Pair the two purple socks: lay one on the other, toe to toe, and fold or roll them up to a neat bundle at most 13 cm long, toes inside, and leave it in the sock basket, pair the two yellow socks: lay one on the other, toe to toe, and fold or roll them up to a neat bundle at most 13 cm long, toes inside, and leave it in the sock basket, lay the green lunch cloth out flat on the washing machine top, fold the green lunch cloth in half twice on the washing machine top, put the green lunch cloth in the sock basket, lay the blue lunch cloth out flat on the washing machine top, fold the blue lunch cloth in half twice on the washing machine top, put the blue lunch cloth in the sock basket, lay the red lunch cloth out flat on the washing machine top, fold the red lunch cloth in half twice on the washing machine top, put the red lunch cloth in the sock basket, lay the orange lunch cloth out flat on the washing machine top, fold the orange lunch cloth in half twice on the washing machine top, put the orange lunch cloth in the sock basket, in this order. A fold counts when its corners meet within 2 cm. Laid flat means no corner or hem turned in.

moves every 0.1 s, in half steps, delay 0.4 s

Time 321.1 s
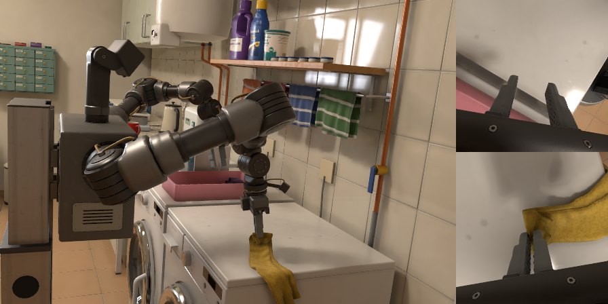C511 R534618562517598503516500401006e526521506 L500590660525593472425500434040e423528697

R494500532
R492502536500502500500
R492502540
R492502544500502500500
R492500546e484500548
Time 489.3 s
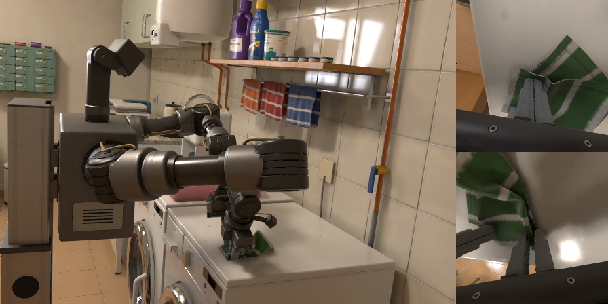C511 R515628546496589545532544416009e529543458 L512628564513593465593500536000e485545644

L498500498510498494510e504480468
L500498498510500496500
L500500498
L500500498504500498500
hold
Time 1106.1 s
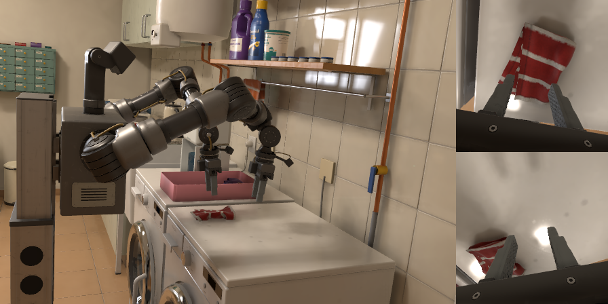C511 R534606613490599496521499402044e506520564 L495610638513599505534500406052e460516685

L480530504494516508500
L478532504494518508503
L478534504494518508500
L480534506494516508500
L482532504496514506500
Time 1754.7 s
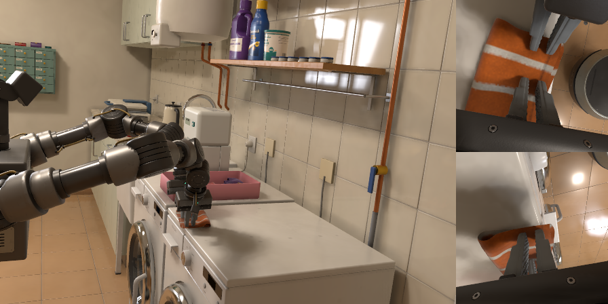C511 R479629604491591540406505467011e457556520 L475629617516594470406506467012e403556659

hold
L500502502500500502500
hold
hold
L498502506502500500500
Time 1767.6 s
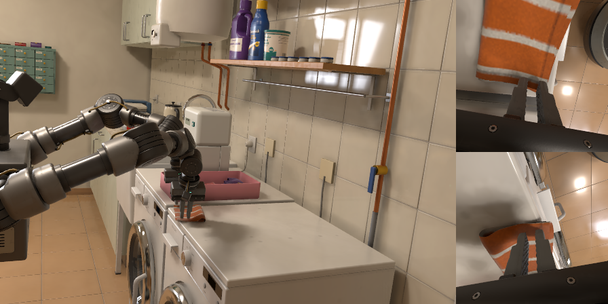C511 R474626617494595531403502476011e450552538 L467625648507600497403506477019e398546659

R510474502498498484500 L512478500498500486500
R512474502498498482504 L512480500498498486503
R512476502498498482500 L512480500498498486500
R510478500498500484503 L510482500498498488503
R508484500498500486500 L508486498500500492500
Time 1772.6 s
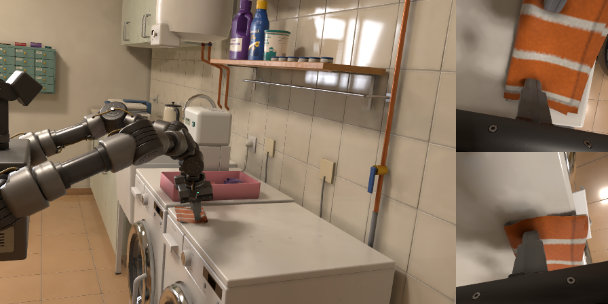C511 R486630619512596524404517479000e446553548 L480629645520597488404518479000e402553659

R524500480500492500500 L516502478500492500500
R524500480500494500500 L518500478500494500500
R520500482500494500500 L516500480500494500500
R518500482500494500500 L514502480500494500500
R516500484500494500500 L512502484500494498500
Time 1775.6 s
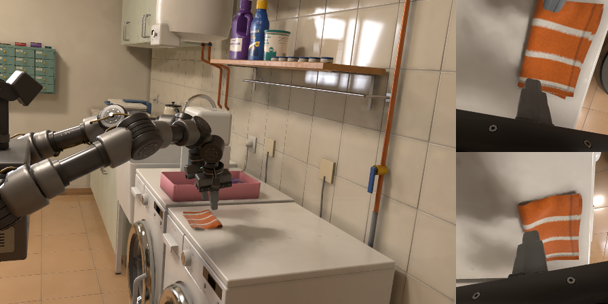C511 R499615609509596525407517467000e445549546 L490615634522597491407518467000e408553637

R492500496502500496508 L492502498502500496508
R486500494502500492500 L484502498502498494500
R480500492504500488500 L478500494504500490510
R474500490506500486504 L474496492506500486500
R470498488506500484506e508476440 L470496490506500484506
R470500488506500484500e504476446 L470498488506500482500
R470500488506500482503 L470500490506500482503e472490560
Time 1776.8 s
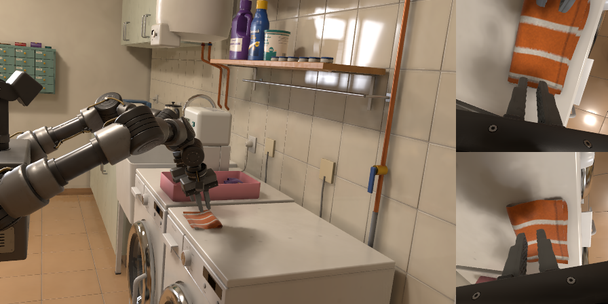C511 R490616606527591531412536469015e448541526 L481616631539592498412536469015e397545660

R482512492506500478500 L480512492508500478500
R482516490508500476500 L482514492508500476500
R484516488510500476505 L482516490508500474505
R482516488510500476500 L482518488508502476500
R484516490508500476500 L484518490508502476500
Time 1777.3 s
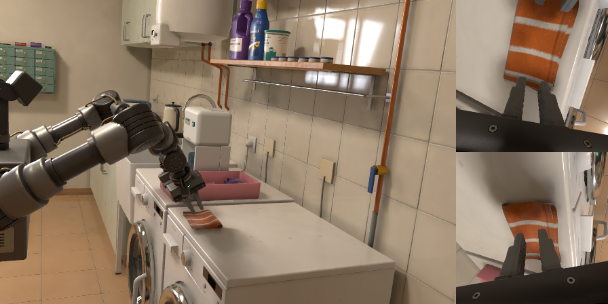C511 R485617604540584536419551471019e449540520 L476617629553585502419551471019e394544666

R484516492508500476500 L486516490508502476500
R486516492508500478504e498504520 L486516492506500478504
R488516492506500482500e496502522 L488514492506500482500
R490512494506500484500 L490512494506500484500
R492508496504500488500 L492508496504500488500
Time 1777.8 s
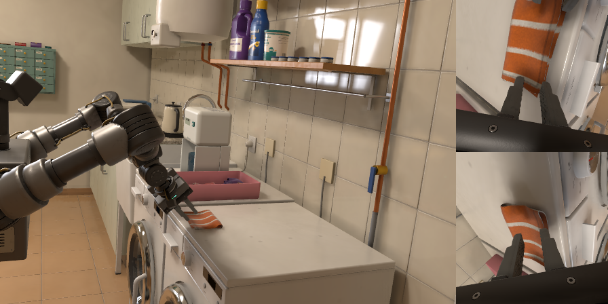C511 R480621601557571542432569476024e449541519 L471621626570571507432569476024e393545668

R494506498502500492500 L496506498502500492500
L498502498
R500502498500500500503 L500502498502500500503
hold
L500500500500500500500
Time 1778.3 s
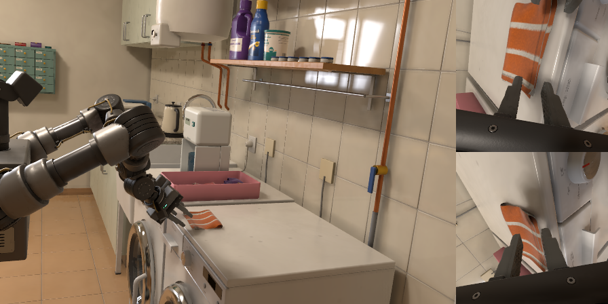C511 R477624599567558546444580480028e449542524 L469624625581558510444580480028e396547666

hold
hold
hold
hold
R502498502500500500495 L502498500500500502495
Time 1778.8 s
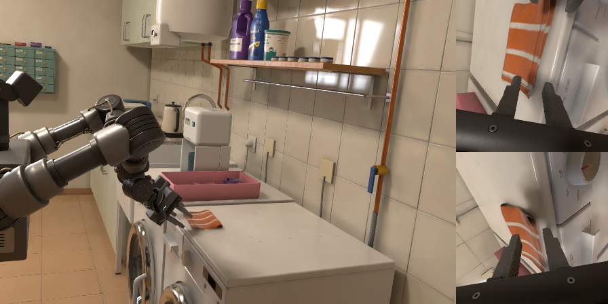C511 R477625599567558546444581480031e449542524 L469624624581558510445581481031e396547665

R504496504498500504492 L506496502498500504492
R510494506496500508500 L512494504498500508500
R516492506496500510496 L514494506496500510494
R520492508496500512500 L520492508496500514500
R520492512496500516497 L522490508494500516496
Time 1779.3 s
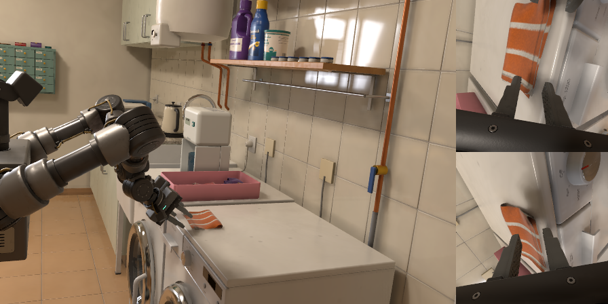C511 R478624599567558546444581480030e449542524 L469624624581558510444581480031e396548665

R522490512494500518500 L524490508494500516500
R524490512494500518496 L524490508494500516496
R524494510494500516500 L524494508494500516500
R522498510496500514500 L522498508494500516500
R522502508496500514500 L522502508494500514500
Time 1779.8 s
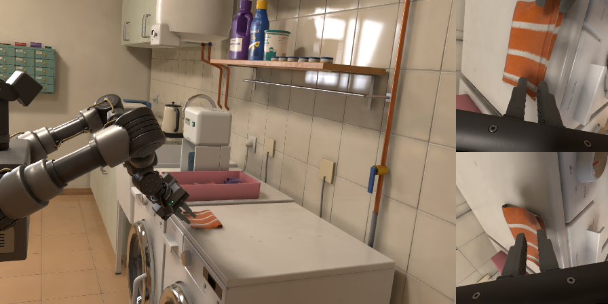C511 R482623602560567543435573477016e450542520 L473622626574567508436573477016e394547668

R524506508496500514496 L524506508494500514497
R526512510494500514500e504510512 L526510508494500514500
R526514510494500514500e502510516 L526514510496500514500
R520514508496500512500 L520514510496500512500
R514514504498500510500 L514514506496500508500
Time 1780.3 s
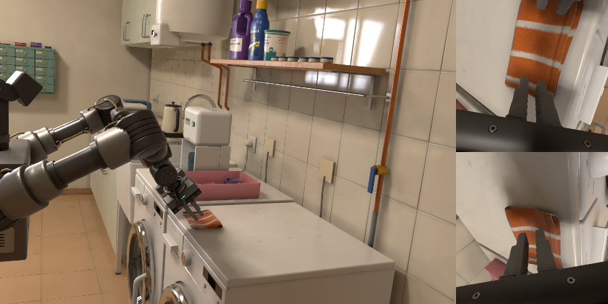C511 R488622604550577540426562474006e451544520 L479622628564577504426562474007e396549667

R508514502498500506500 L508512502498500506500
R502512500498500504504 L502512500498500504503
R500512500498500504504 L500512500498500504503
R498510500498500504504 L500512502498500504503
R500510502498500502497 L500512500500500504497
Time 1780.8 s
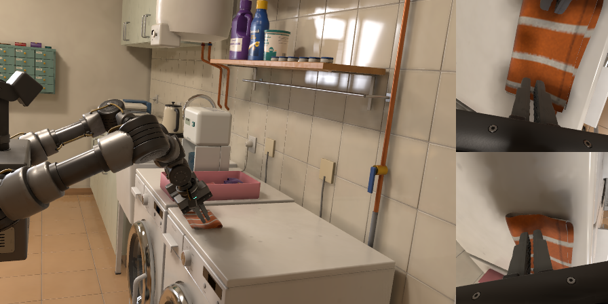C511 R493626606542583537420553472006e452548523 L485625630555583501420553471007e399552665

R500510500500500502500 L500510500
R500510500 L498508500
R500508500 L500508500
R502510500 L502508502
L502508502
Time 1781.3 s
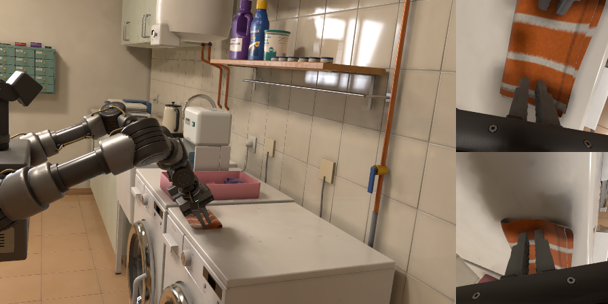C511 R493628606539585536419550471010e453549524 L485628630552585500419550471011e400554664

R500510498 L500508500
R498510498 L496508500
R494510496 L492508498
R488510496 L488508496e496494502
R484510494 L486508496e496496504
R484510494 L486508496e496496504
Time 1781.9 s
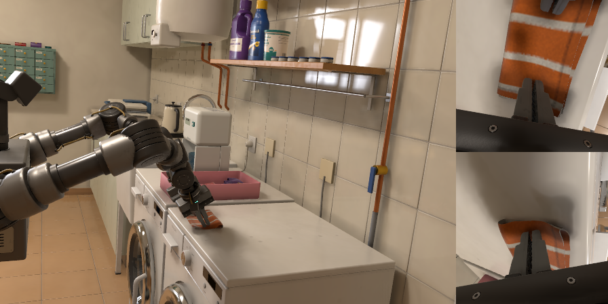C511 R493629606539584536418550472003e453550524 L484629630553585500419551471004e400554665

L490508496
hold
R500510498
hold
hold
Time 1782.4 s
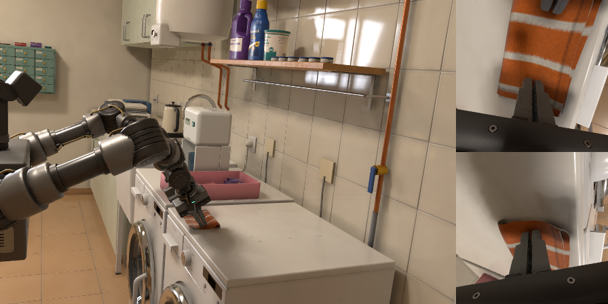C511 R490629605540584537419551472003e453549523 L482629629553585501419551471004e399552665

R494510496 L494508498
R488510494 L488508496
R486510494 L486508494
R486510494 L486508494
R490510494 L490510496
R494510496 L494508498
R498510498 L496508498
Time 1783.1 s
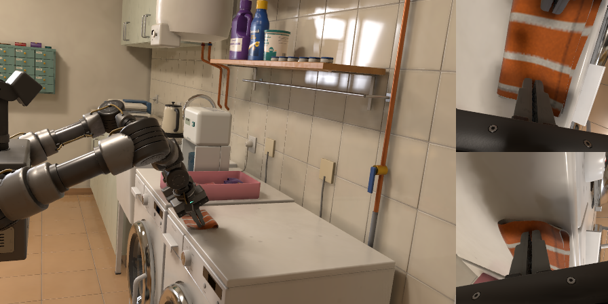C511 R489629604540584537419551472003e453548522 L480629629553585501419551471003e398552666

L498508500
R498504498498500500500 L498504500500500500500
R498498498500500498500 L498496500
R498488500500500496500 L498486500500500496500
R498478500502500496500e490480496 L498478498502500494500
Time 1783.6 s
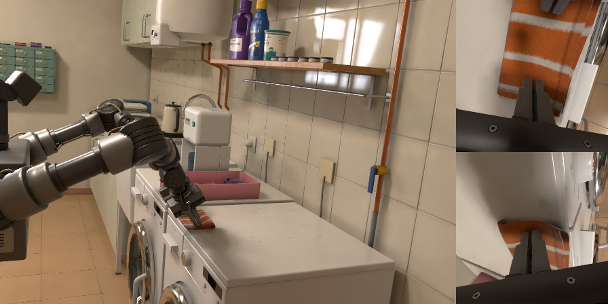C511 R487629604540584536419551472003e453548521 L478629628553585501419551471003e398552666

R494476498502500494500 L496476498502500492500
R492480496504500492505 L494480496502500492505
R492488496504500490500 L490488496504500490500
R488496496504500488508 L486496494504500488506
R478500492504500486500 L480498492506500486500
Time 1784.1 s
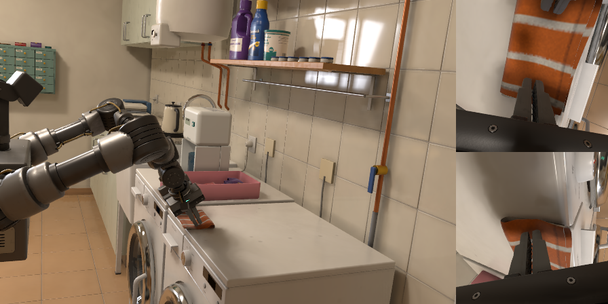C511 R486626603542583537420553472004e451545521 L478626627555583501420553472004e396549667

R472498490506500484505 L474498490506500484504
R468496488506500482500 L468498488506500482500
R468496488506500480504 L466498488506500482504
R468498490508500480500 L468498490506500482500
R472498490508500482504 L470498490508500482504
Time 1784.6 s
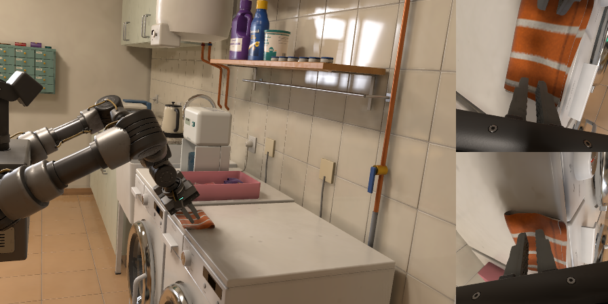C511 R483624602549578539425561473012e451543519 L475624626563578504425561473013e395548668

R478498492506500482500 L478498492508500482500
R486498494504500482500 L486498494506500484500
R492502498506500484500 L492502498506500484500
R498504500506500484504e490500532 L496506500506500484504e512500476
R500510498506500484500 L500510500506500484500
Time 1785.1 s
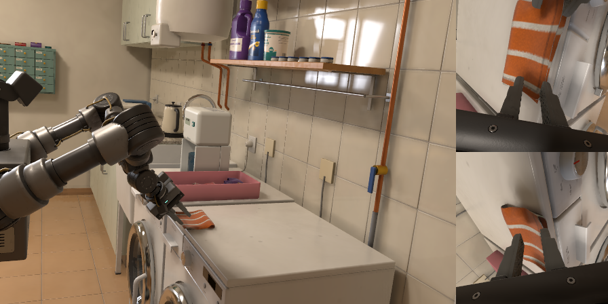C511 R475623599562565544437575478025e448540522 L466623623575565508437575478025e394545666

R500512498506500482500 L500512500506500484500
R500516498506500484500 L500516500506498482500
R500518500506500484503 L500518500506500484504
R502516498504502486500 L500516500506500486500
R500514498504500488500 L500514500504500488500
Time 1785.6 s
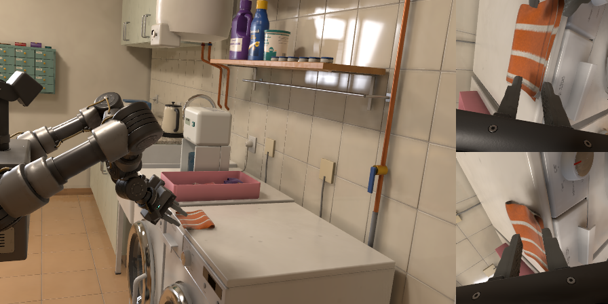C511 R473624598570553547449584482029e447541531 L465624623584553511449584482029e397546661

R498510500502500490500 L500510500504500490500
R498508500502500494500 L500508498
R500504500
R502502500502500498503 L500502500500500498500
R500500500 L500500500
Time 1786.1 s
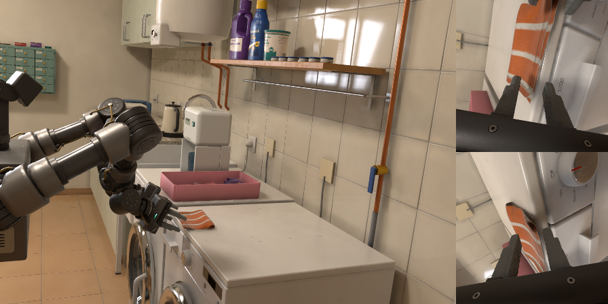C511 R473628598576542549460590486032e445545542 L465628623590542513460590485033e403551654

R500500500500500500500
hold
hold
hold
R500500502500502500500
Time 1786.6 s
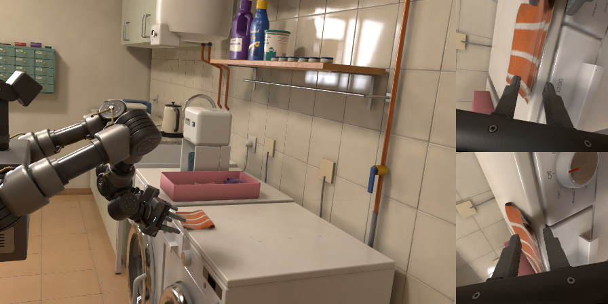C511 R473629598577539550462592487035e444546545 L465629623591540513462591486033e404551652

R502500504498506498500 L500500502
R504500506496508498500
R504500508496510496500 L498498504500502500500
R506500508496510496500 L498498504
R506500510498510496500 L498498504498502500500
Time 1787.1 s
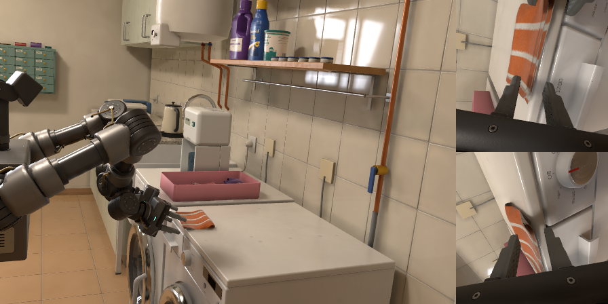C511 R474629599578540548462591487035e443546547 L465628623591540513462591487033e403551652

R506498508498510496500 L498498504498504500500
R504498504498508496500 L500498504498504500500
R500498504500504496500e478498528 L498498504498504498500
R500498502500500496497e476492524 L498496504
R500496500502500496500 L498496504498502500500
